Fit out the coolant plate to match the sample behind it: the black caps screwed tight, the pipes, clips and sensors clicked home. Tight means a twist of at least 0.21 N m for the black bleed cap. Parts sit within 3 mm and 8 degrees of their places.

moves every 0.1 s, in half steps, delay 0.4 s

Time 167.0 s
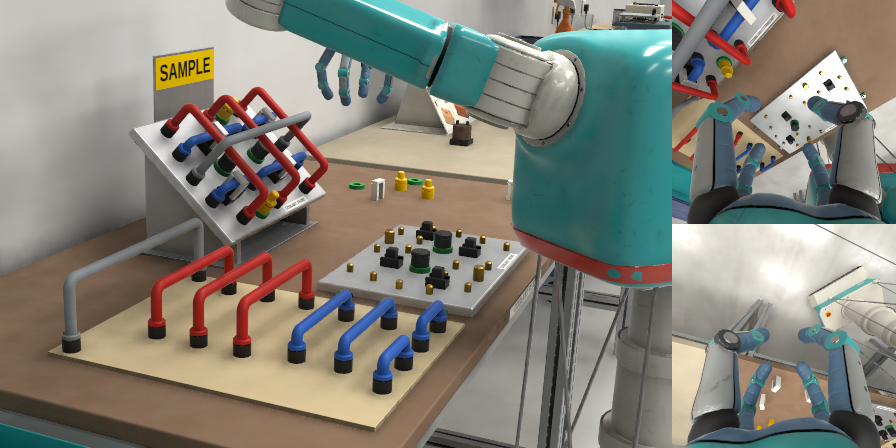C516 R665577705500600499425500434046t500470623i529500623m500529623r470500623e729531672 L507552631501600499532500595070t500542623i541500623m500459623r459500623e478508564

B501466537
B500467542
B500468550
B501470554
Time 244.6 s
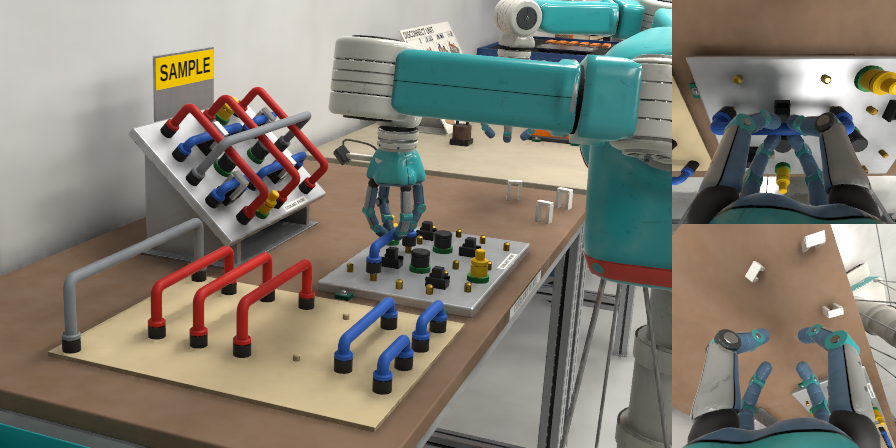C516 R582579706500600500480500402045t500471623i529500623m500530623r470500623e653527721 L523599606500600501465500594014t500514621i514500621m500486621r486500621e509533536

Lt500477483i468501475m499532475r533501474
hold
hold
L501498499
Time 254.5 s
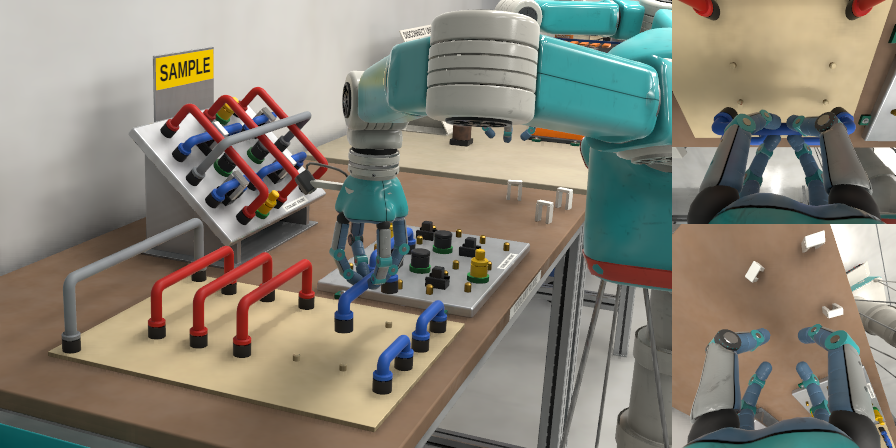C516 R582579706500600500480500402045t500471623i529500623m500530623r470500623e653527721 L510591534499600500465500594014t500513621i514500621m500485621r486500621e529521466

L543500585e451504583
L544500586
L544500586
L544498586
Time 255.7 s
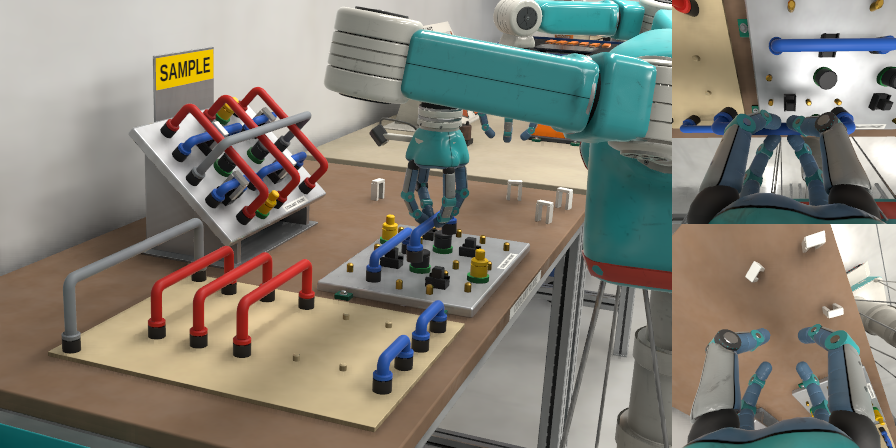C516 R582579706500600500480500402045t500471623i529500623m500530623r470500623e653527721 L537587587500600500465500594014t500513621i513500621m500485621r486500621e508524524

L534498572
L531496569
L530500564
L526510554
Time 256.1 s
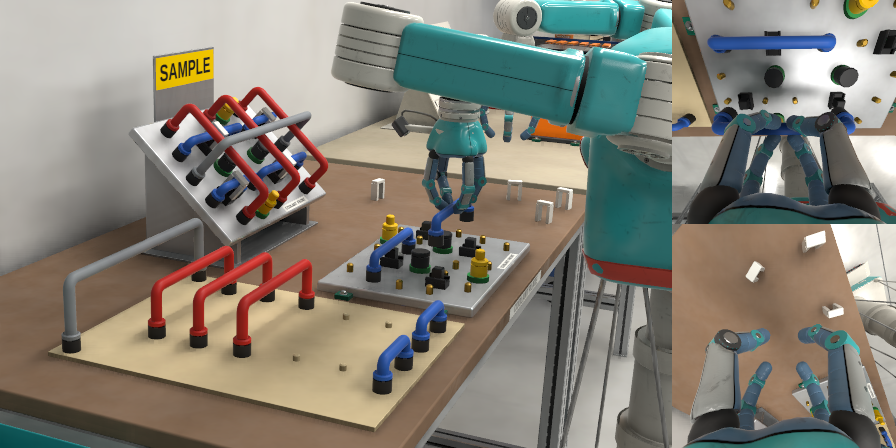C516 R582579706500600500480500402045t500471623i529500623m500530623r470500623e653527721 L545587602500600500465500594014t500513621i513500621m500486621r486500621e511524539

L519524534
L510534515
L504534504
L501530501
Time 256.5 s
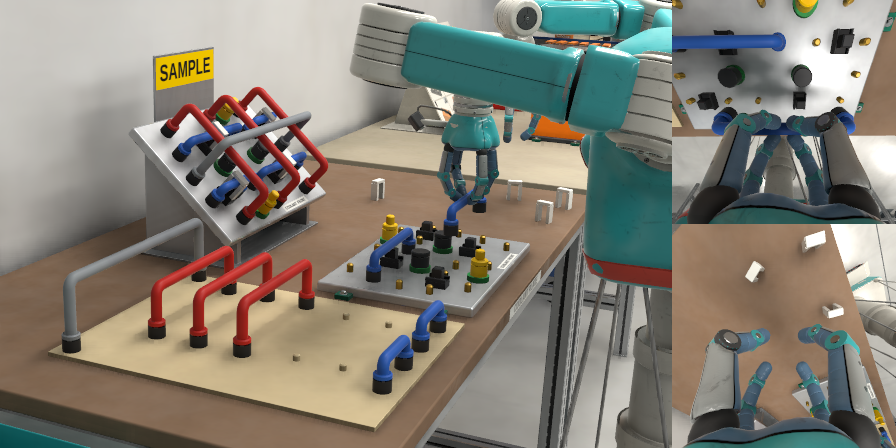C516 R582579706500600500480500402045t500471623i529500623m500530623r470500623e653527721 L552587619500600500465500594014t500513620i513500621m500486621r486500621e518526557

L501520499
L500510497t500480486m500532474
hold
L501498499
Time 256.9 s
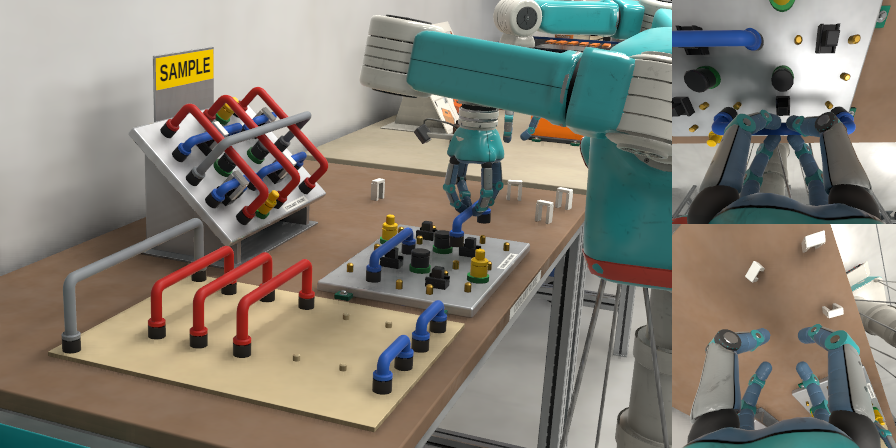C516 R582579706500600500480500402045t500471623i529500623m500530623r470500623e653527721 L554595622500600500465500594014t500513620i513500621m500486621r486500621e519530560

hold
hold
L503496497501500501500
L506498495502500506500
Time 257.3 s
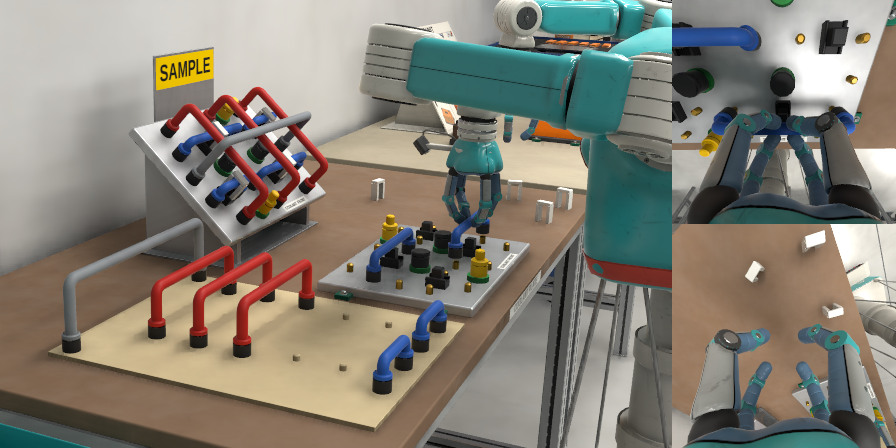C516 R582579706500600500480500402045t500471623i529500623m500530623r470500623e653527721 L554598622500600500465500594014t500513620i513500621m500486621r486500621e519531560

L506498495502500506500
L504500499
L503502500
L503504500
L501504499
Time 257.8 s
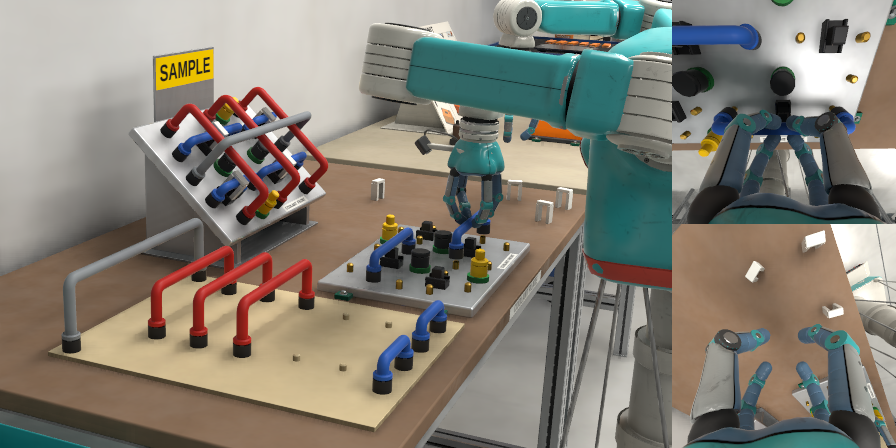C516 R582579706500600500480500402045t500471623i529500623m500530623r470500623e653527721 L554598622498600501465498594014t500513620i513500621m500486621r486500621e519531560

L501502499
L501502499
L503504500
hold
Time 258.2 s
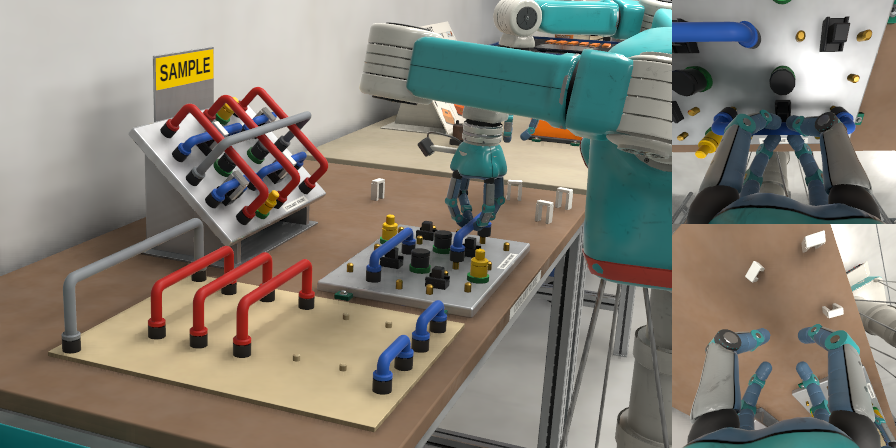C516 R582579706500600500480500402045t500471623i529500623m500530623r470500623e653527721 L555599622497600502465497594014t500513620i513500621m500486621r486500621e519532560

hold
hold
hold
L503498500
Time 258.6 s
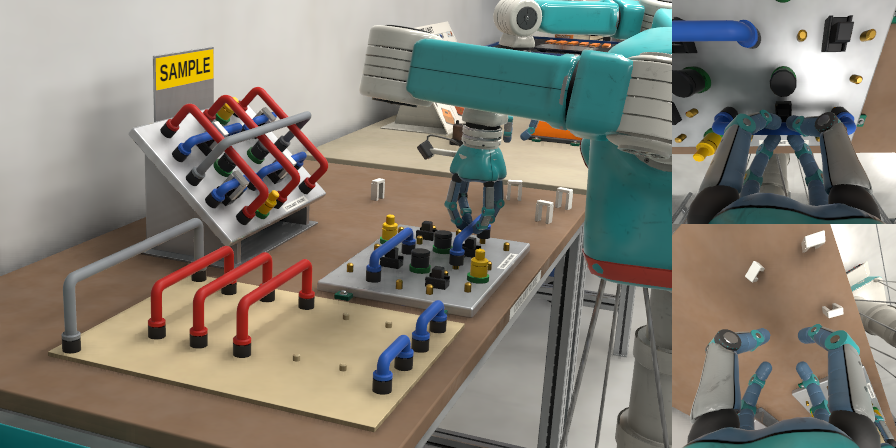C516 R582579706500600500480500402045t500471623i529500623m500530623r470500623e653527721 L555600622497600502465497594014t500513620i513500621m500486621r486500621e519532560

L503500500
L501502499
L501502499
L501502499
hold
L501500499
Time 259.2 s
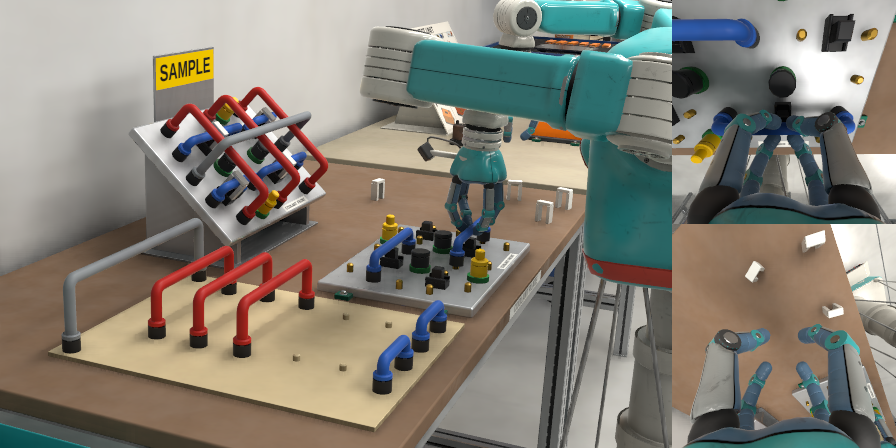C516 R582579706500600500480500402045t500471623i529500623m500530623r470500623e653527721 L555601622497600502465497594014t500513620i513500621m500486621r486500621e519533560

L501502499
L501502499
L501504499
L503506500
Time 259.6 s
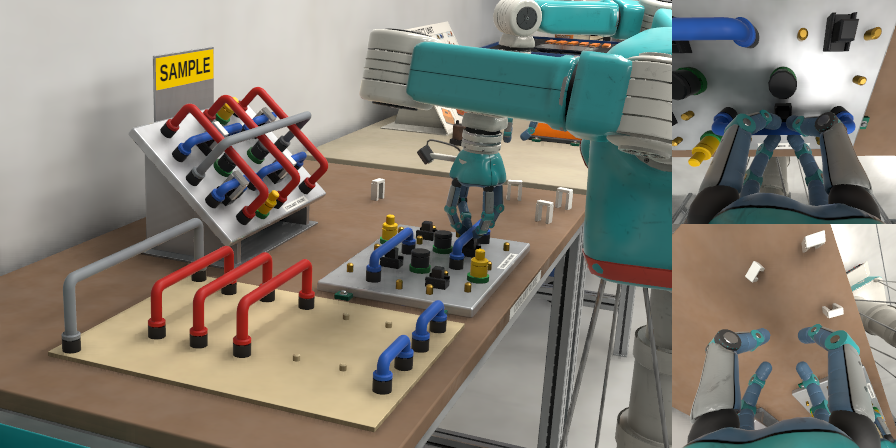C516 R582579706500600500480500402045t500471623i529500623m500530623r470500623e653527721 L555602622497600502465497594014t500513620i513500621m500486621r486500621e519533560

L504508499
hold
L504510499
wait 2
L504508499
L504504499
L504500499
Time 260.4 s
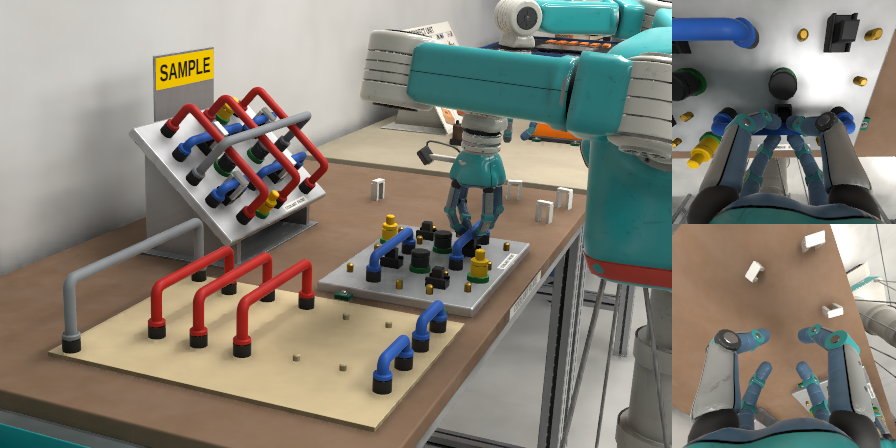C516 R582579706500600500480500402045t500471623i529500623m500530623r470500623e653527721 L555602622497600502465497594014t500513620i513500621m500486621r486500621e519533560

L504496499499500501500
L504494499
L504492499
hold
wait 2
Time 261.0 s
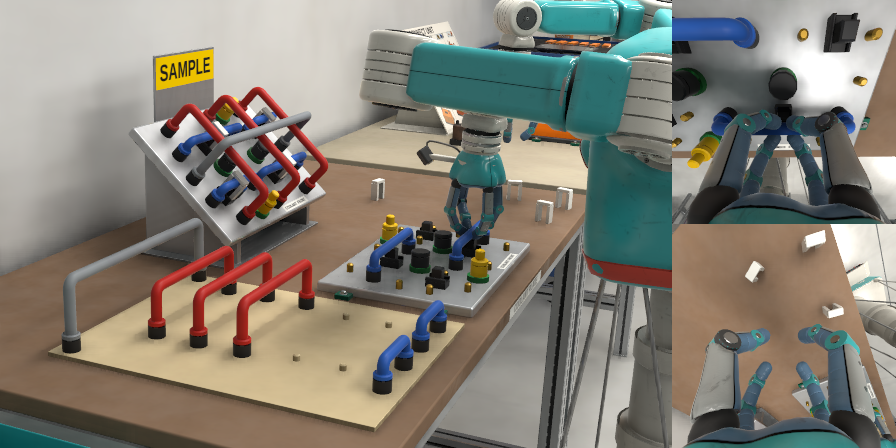C516 R582579706500600500480500402045t500471623i529500623m500530623r470500623e653527721 L555602622496600501465497594014t500513620i513500621m500486621r486500621e519533561

L501496499
hold
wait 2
Lt500488493i479500486m501522486r521500486
Lt500498499i496500498m500504498r504500498
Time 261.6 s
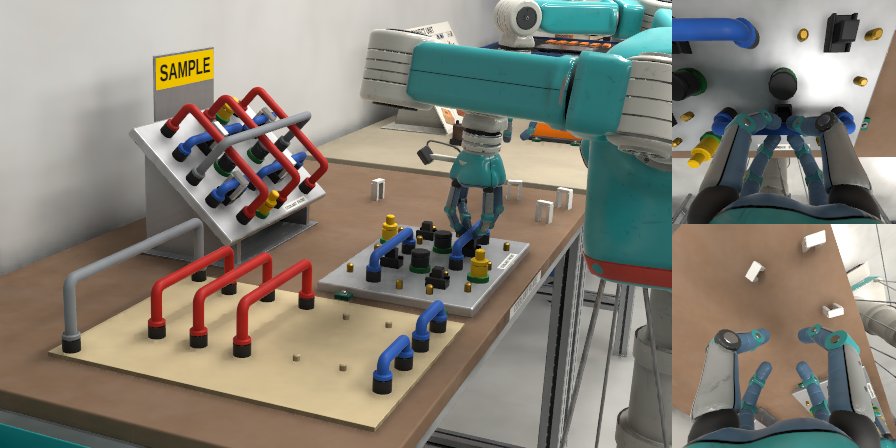C516 R582579706500600500480500402045t500471623i529500623m500530623r470500623e653527721 L555602622496600502465497594014t500513620i513500621m500486621r486500621e519533561

Lt500501500i501500500m500499500r499500500
Lt500502500i502500500m500498500r498500500
Lt500503500i503500500m500497500r497500500
Lt500506500i507500500m500494500r493500500
Lt500510501i511500501m500491501r490500501
L503498500t500512502i512500501m500490501r491500501
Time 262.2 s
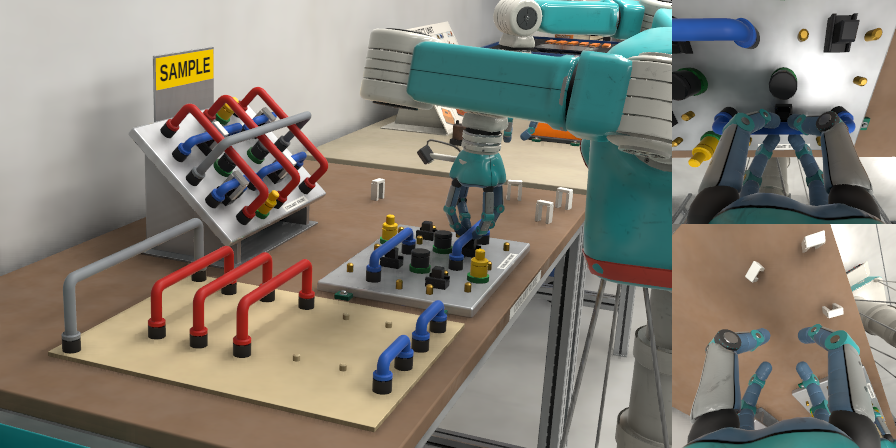C516 R582579706500600500480500402045t500471623i529500623m500530623r470500623e653527721 L555602621496600501465497594019t500516621i516500622m500483622r483500622e519533561

Lt500506502i506500501m500494501r495500501
Lr498500501
hold
hold
hold
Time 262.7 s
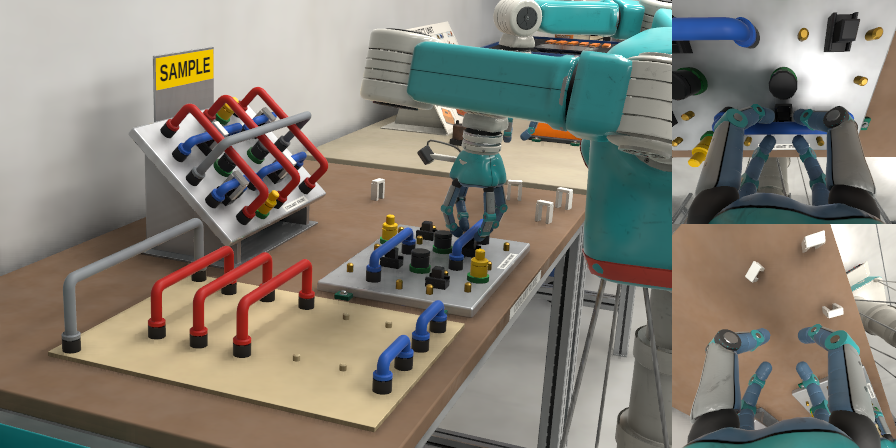C516 R582579706500600500480500402045t500471623i529500623m500530623r470500623e653527721 L555602622496600501465498594038t500527622i526500622m500475622r475500622e520533561

L501474499
L502450496
L498440486
L495444473
L486462451
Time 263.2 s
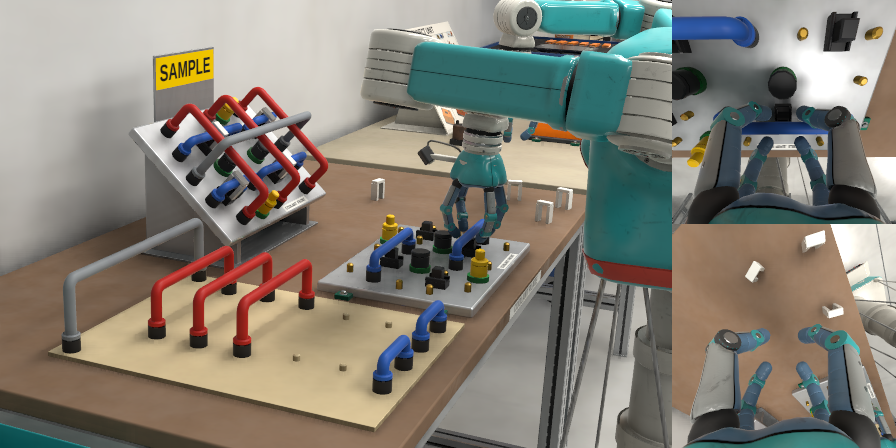C516 R582579706500600500480500402045t500471623i529500623m500530623r470500623e653527721 L555602621496600501465498594040t500527623i527500623m500473623r473500623e520532561

L477482429499500499500
L474492416
L473494412500500497500
L475494408
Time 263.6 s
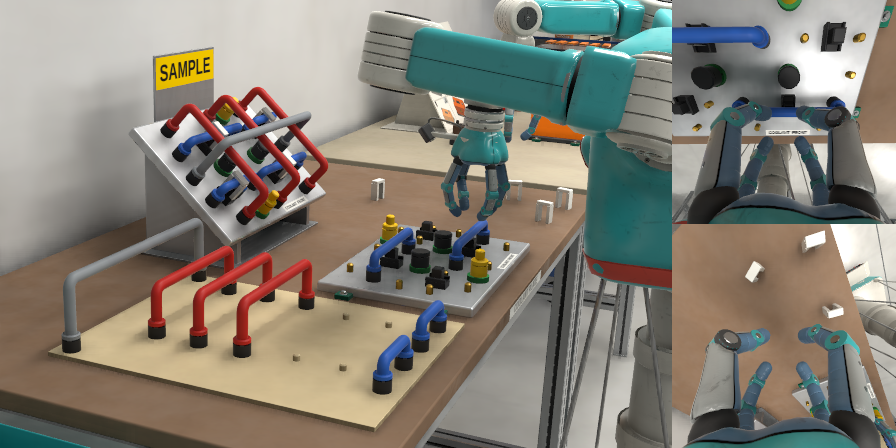C516 R582579706500600500480500402045t500471623i529500623m500530623r470500623e653527721 L554591617496600501465497594040t500527623i527500623m500473623r473500623e517526555

L475496405t500501500i501500500r499500500
L472498402
L472498399499500499500
L472498399
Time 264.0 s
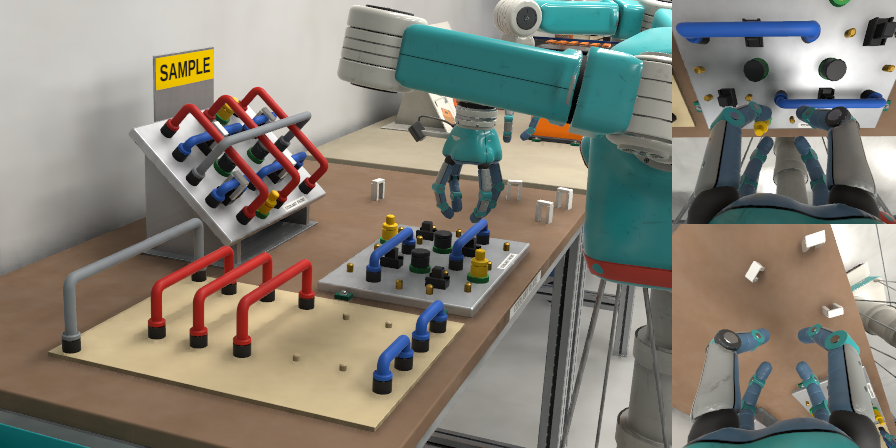C516 R582579706500600500480500402045t500471623i529500623m500530623r470500623e653527721 L549589602497600502465498594040t500527623i527500623m500473623r473500623e511525541

L475498399e516488385
L472498402499498499500
L472498408497498497500
L476498409
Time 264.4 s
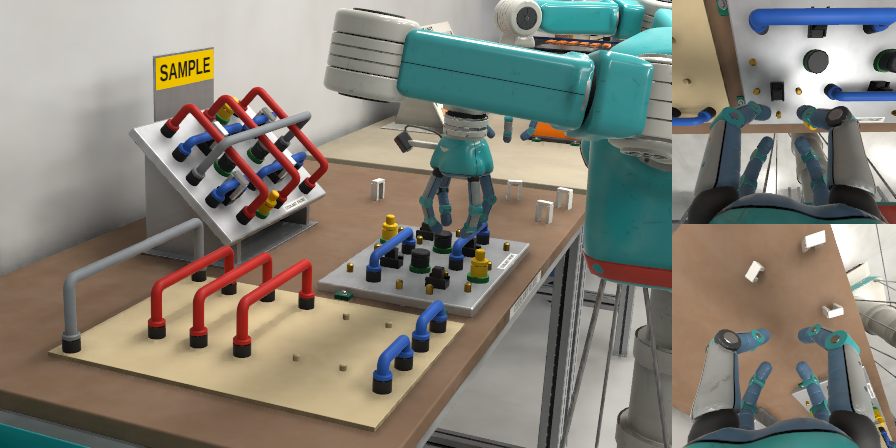C516 R582579706500600500480500402045t500471623i529500623m500530623r470500623e653527721 L542589581498600502465498594041t500528623i528500623m500473623r473500623e508525518

L482498420e543512403
L491500447500502500500e528560432
Re500500500 L493502468e515602457
L493504477e513602472
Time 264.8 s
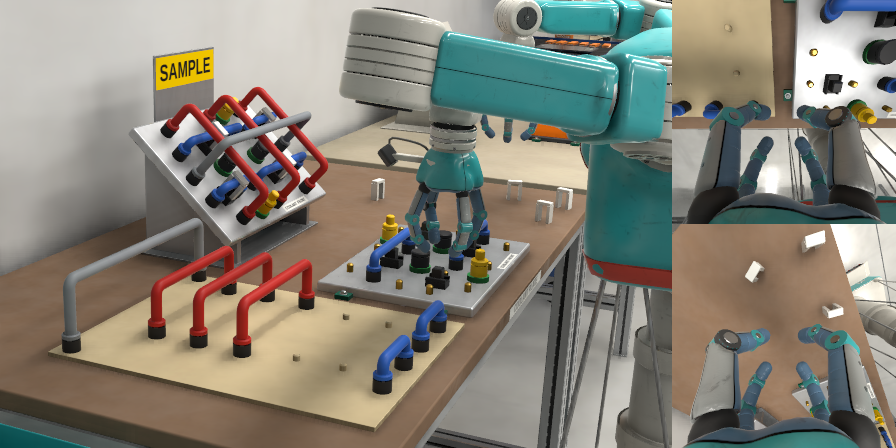C516 R582579706500600500480500402045t500471623i529500623m500530623r470500623e653527721 L536590560499600501464499593041t500528623i528500623m500473623r473500623e513523493

L494504478e516580478
L496502480e517564483
L496502480e518550484
L496508480499498499500e518544487
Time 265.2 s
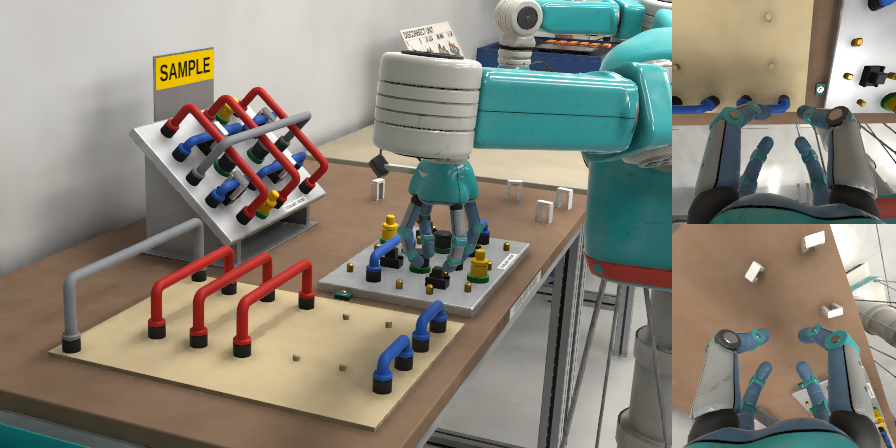C516 R582579706500600500480500402045t500471623i529500623m500530623r470500623e653527721 L533591548500600501465499594041t500528623i528500623m500473623r473500623e520539475

L497524481
L500540484e519530483
L501544492
L499536496
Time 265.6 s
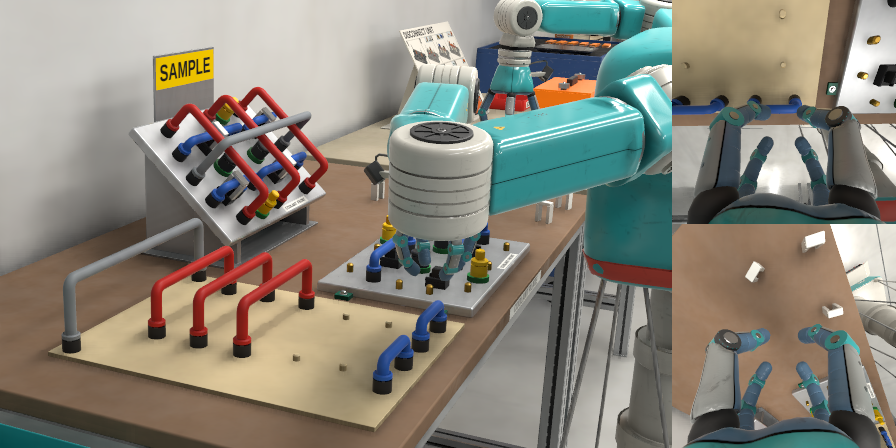C516 R582579706500600500480500402045t500471623i529500623m500530623r470500623e653527721 L531592544500600501465499594041t500528623i528500623m500473623r473500623e523548472

L499524499
L501514499
L501504499
L500498500
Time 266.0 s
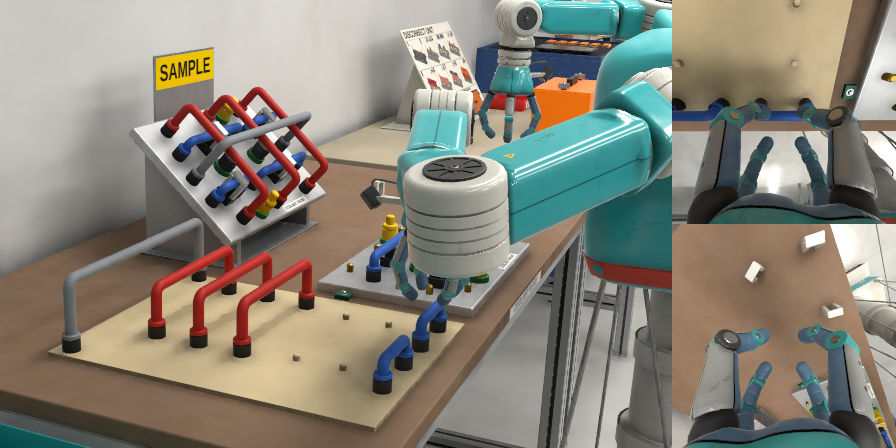C516 R582579706500600500480500402045t500471623i529500623m500530623r470500623e653527721 L531600540501600500464500593041t500528623i528500623m500473623r473500623e527556468

hold
hold
L501498499
L500500500
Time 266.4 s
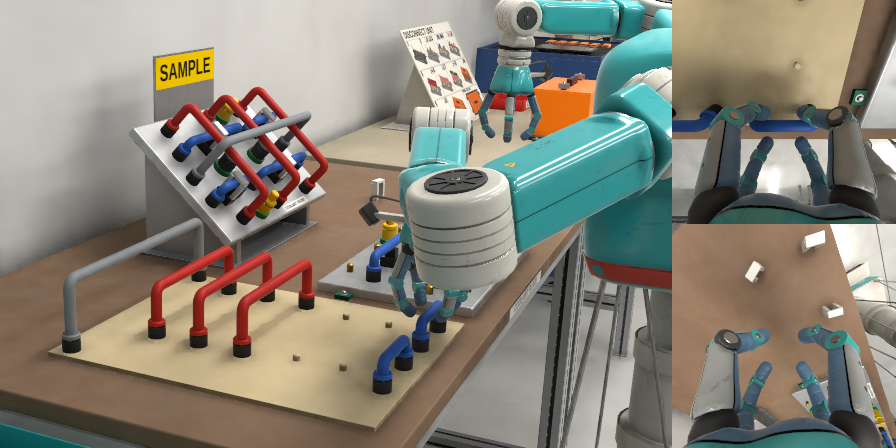C516 R582579706500600500480500402045t500471623i529500623m500530623r470500623e653527721 L530603540500600500464500593041t500528623i528500623m500473623r473500623e527557468

L500502500
hold
hold
Lt500496500i497500500m500503500r504500500
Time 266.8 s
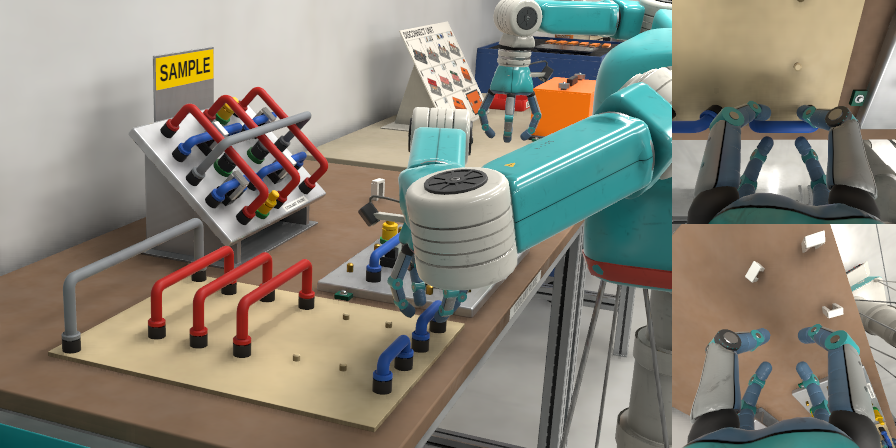C516 R582579706500600500480500402045t500471623i529500623m500530623r470500623e653527721 L530604540500600500464500593041t500528623i528500623m500473623r473500623e527557468

Lt500488500i489500500m500511500r512500500
Lt500488500r512500500
Lt500489500i488500500m500511500r512500500
Li495500500m500505500r506500500
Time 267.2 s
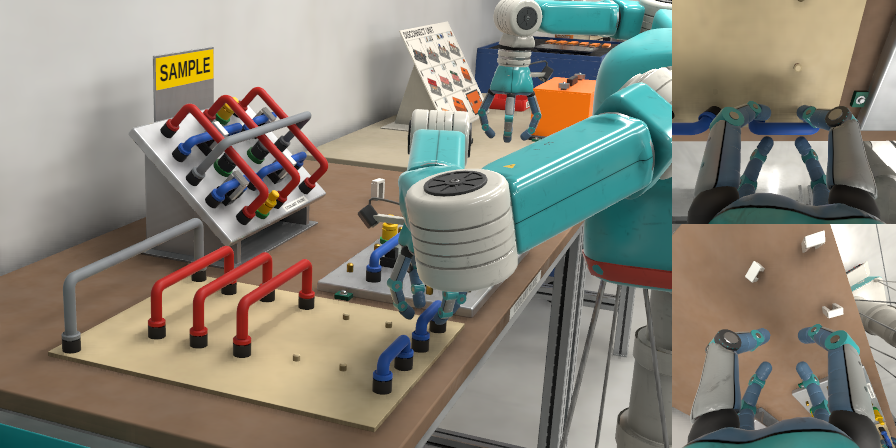C516 R582579706500600500480500402045t500471623i529500623m500530623r470500623e653527721 L530604540500600500464500593041t500528623i528500623m500473623r473500623e528558468

Lt500500499i495500500m500499500r501500499
Lt500490494i487500493m500514493r516500491
Lt500481488i475500484m500526483r528500482
L500498500t500478487i472500480m500529480r531500479
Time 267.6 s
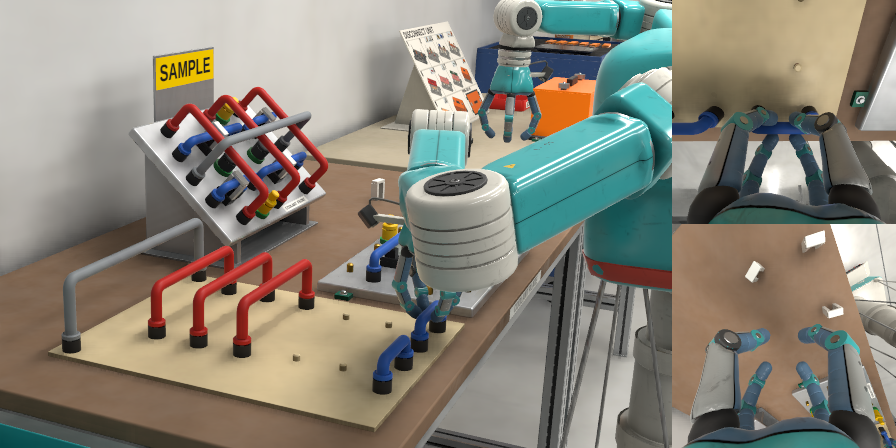C516 R582579706500600500480500402045t500471623i529500623m500530623r470500623e653527721 L530604540500600500464500593020t500516624i517500624m500483624r483500625e528557468

Lt500478486i472500479m500529479r531500477
Lt500478486i471500479m500529479r532500477
Li472500480
Lr531500477
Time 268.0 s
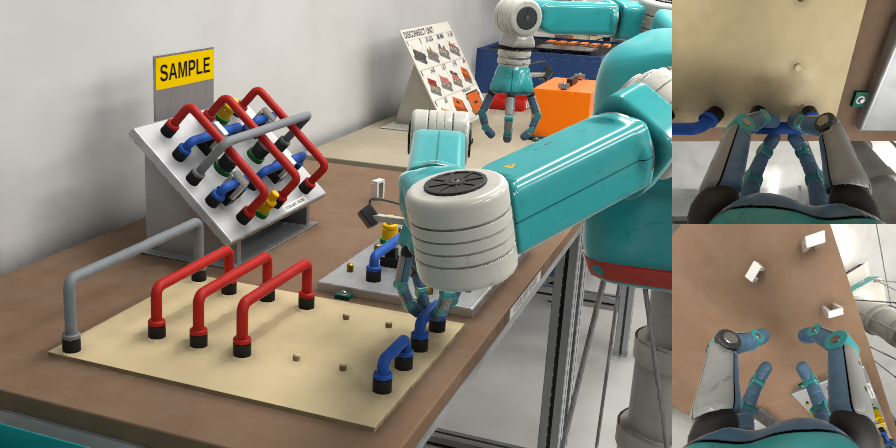C516 R582579706500600500480500402045t500471623i529500623m500530623r470500623e653527721 L530604540500600500464500593015t500514622i514500622m500485622r485500623e528558468

L501494499
L501476499
L503456500
L503442500
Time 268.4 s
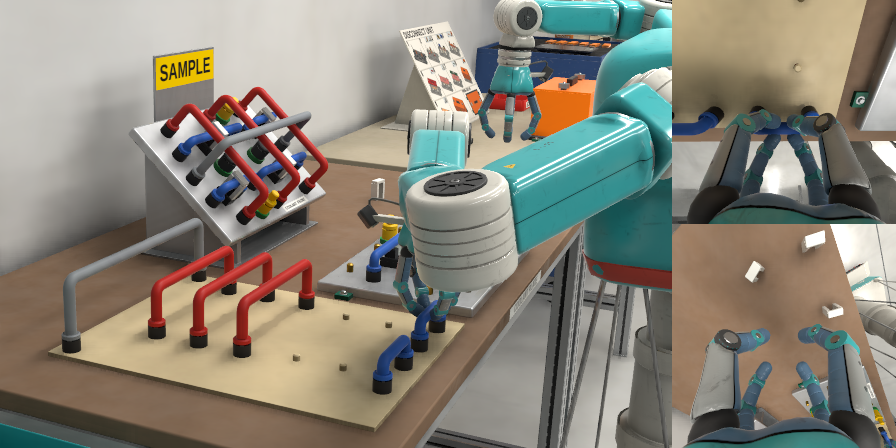C516 R582579706500600500480500402045t500471623i529500623m500530623r470500623e653527721 L530604540501600500464500593015t500514622i514500622m500486622r486500622e528558468

L503438503
L503436516
L502440533e463472543
L503458558t500481488r530500478e450470568
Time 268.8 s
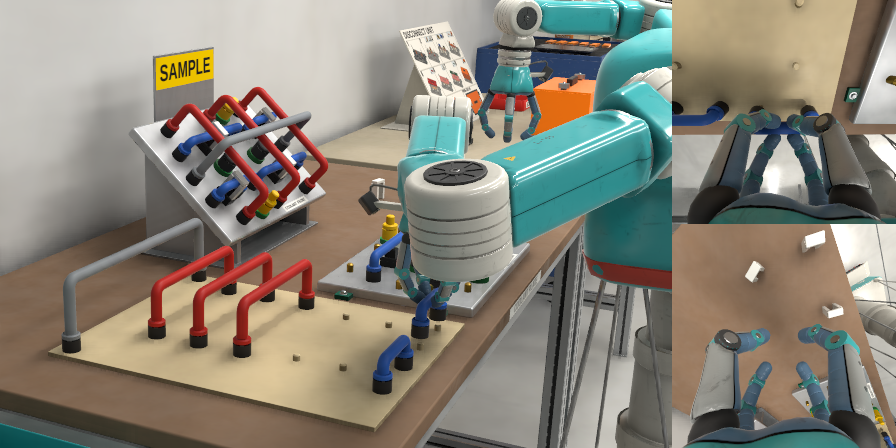C516 R582579706500600500480500402045t500471623i529500623m500530623r470500623e653527721 L530597540500600500464500593014t500513622i514500622m500486622r486500622e526554469

L505478578e446478590
L507490590e448482602
L510496593e457484605
L511498597e465480606
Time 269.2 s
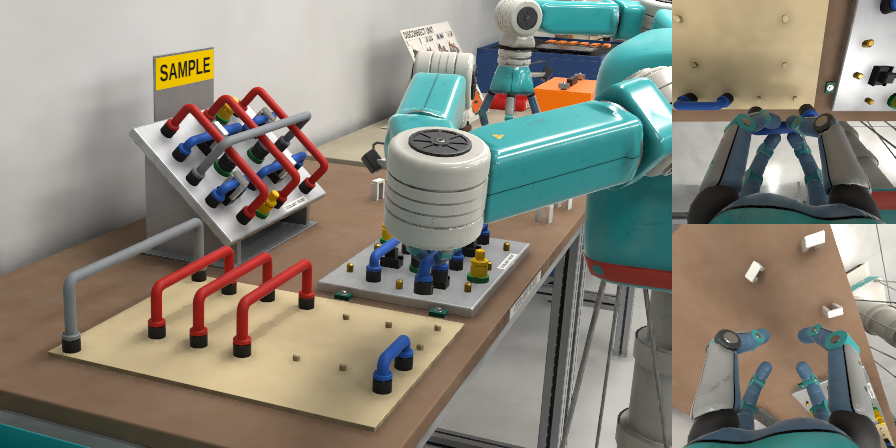C516 R582579706500600500480500402045t500471623i529500623m500530623r470500623e653527721 L531586548500600500464500593013t500512622i514500622m500486622r486500623e519548478

L509498598m499528480e474478606
L508498600
L509498601
L511496603501500501500
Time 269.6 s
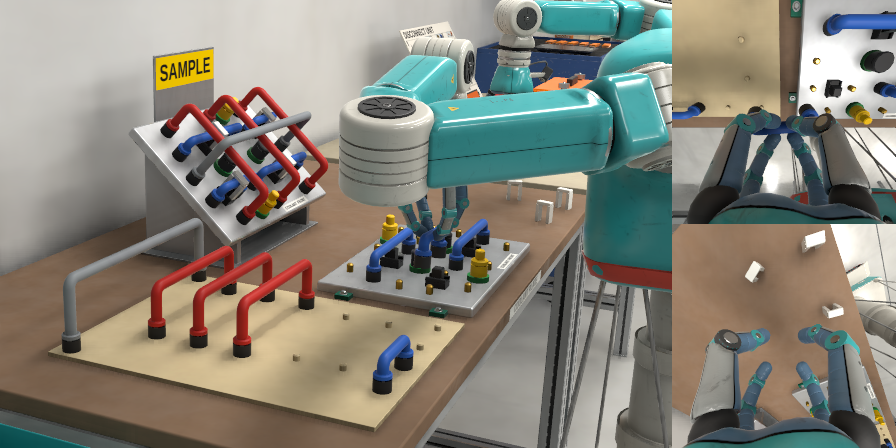C516 R582579706500600500480500402045t500471623i529500623m500530623r470500623e653527721 L533585565501600500464500593013t500512622i514500622m500486622r486500623e511545494

L512496601
L512494601
L511494600
L508496597
